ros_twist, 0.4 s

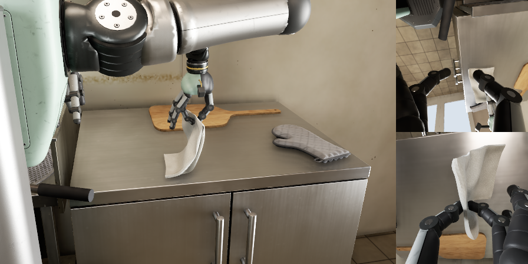R 423 -464 146, 8 -4 -100, 2 100 -4, 1, tips 0 -4 145, 23 78 145, 0 15 146, -23 77 145. L 290 -145 249, 12 -21 -97, 97 -16 16, 36, tips 0 28 145, 23 -102 130, 0 -26 147, -23 -103 129. Camera -601 -224 521, 91 -21 -37, -22 -97 2

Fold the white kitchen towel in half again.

right_twist: {linear: {x: -0.004, y: -0.152, z: -0.099}, angular: {x: 0.22, y: 0.09, z: 0.01}}
right_gripper: {position: 0.001}
right_thumb: {thumb_x: 0.000, thumb_y: 0.000, thumb_z: 0.000}
right_index: {index_x: 0.000, index_y: 0.000, index_z: 0.000}
right_middle: {middle_x: 0.000, middle_y: 0.000, middle_z: 0.000}
right_ring: {ring_x: 0.000, ring_y: 0.000, ring_z: 0.000}
left_twist: {linear: {x: 0.000, y: 0.000, z: 0.000}, angular: {x: 0.00, y: 0.00, z: 0.00}}
left_gripper: {position: 0.036}
left_thumb: {thumb_x: 0.000, thumb_y: 0.000, thumb_z: 0.000}
left_index: {index_x: 0.000, index_y: 0.000, index_z: 0.000}
left_middle: {middle_x: 0.000, middle_y: 0.000, middle_z: 0.000}
left_ring: {ring_x: 0.000, ring_y: 0.000, ring_z: 0.000}
